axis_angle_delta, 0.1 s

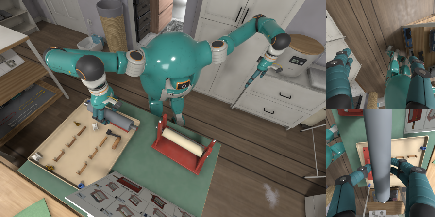R 344 -380 254, 0 0 -100, 73 -68 0, 37, tips 0 -27 144, 12 27 146, -12 28 146. L 240 420 182, 0 0 -100, 42 -91 0, 126, tips 0 75 145, 12 -74 147, -12 -74 147. Base. Camera 725 -290 782, -55 19 -81, 27 96 5

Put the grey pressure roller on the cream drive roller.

right position: 0.8 3.5 1.0; rotation: 0.40 0.02 -0.92 0.6; gripper: 2.2; thumb: 0.0 2.8 -1.1; index: 0.0 -2.4 -0.7; middle: 0.0 -2.4 -0.7
left position: 0.0 0.0 0.0
base: 0.0 0.0 0.0
